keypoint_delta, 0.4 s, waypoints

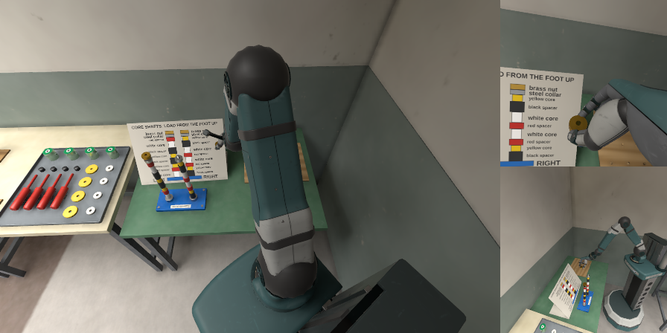R -125 663 644, -50 85 17, 31 0 95, 14, tips 15 25 124, 15 64 125, 7 45 63. Base. Head -36 52. Camera 1645, 0 78 62, 100 0 0

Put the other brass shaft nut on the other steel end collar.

R412424435502499486486499461t501514497i502487496m500500500 B500500500
